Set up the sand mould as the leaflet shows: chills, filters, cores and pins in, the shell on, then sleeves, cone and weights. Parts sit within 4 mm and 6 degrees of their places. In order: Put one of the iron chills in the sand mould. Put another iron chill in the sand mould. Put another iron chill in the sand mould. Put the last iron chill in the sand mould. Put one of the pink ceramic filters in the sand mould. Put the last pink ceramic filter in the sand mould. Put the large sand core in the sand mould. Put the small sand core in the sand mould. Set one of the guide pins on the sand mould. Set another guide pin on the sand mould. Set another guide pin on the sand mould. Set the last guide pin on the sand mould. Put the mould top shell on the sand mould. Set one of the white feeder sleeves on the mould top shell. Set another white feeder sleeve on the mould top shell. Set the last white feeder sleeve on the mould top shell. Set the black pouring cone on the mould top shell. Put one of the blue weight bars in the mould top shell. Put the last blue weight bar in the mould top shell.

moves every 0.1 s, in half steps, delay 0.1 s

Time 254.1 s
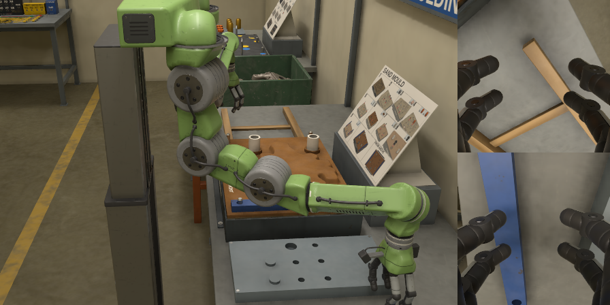C526 R598706474499600501476499597048t519468646i518532647m482532647r482468647e527642502 L500677721500600500415500553063t518539646i518460646m482461646r482539647e484637649

R516538461
R505536485
R500524497
hold
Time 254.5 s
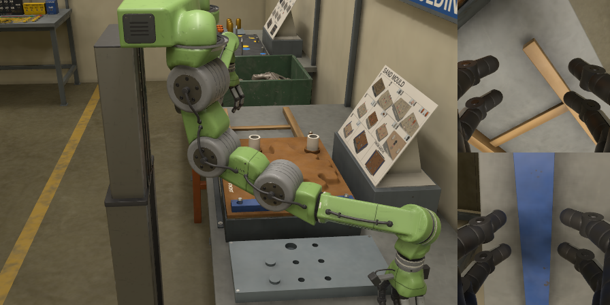C526 R601713469499600500475500597048t519468646i518532647m482532647r482468647e530642500 L500677721500600500415500553063t518539646i518460646m482461646r482539647e484637649

hold
hold
hold
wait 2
R499502501
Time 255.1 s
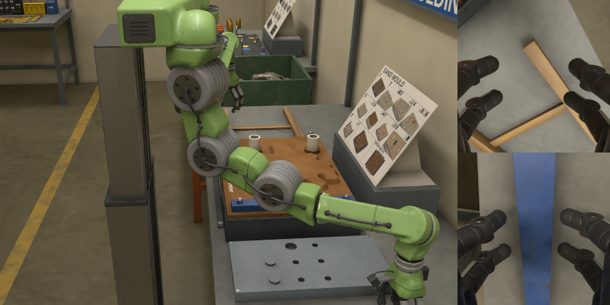C526 R601713469500600500476500597048t519468646i518532647m482532647r482468647e530643500 L500677721500600500415500553063t518539646i518460646m482461646r482539647e484637649

hold
hold
hold
R500510500
R501524501
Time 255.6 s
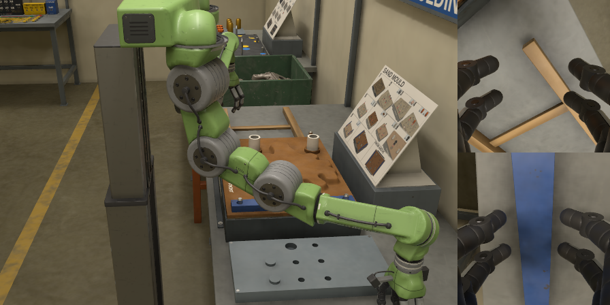C526 R601714469500600500476500597048t519468646i518532647m482532647r482468647e530643500 L500677721500600500415500553063t518539646i518460646m482461646r482539647e484637649

R501528501
R500522500500500500500
R497514500
R497504500
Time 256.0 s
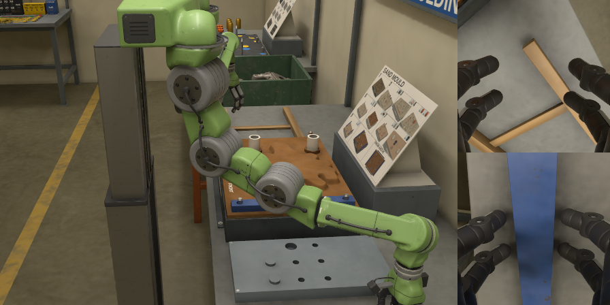C526 R601719470500600500475500597048t519468646i518532647m482532647r482468647e531644500 L500677721500600500415500553063t518539646i518460646m482461646r482539647e484637649

hold
hold
Rt500502500i500497500m500497500r500503500
Rt500508500i500492500m500492500r500508500
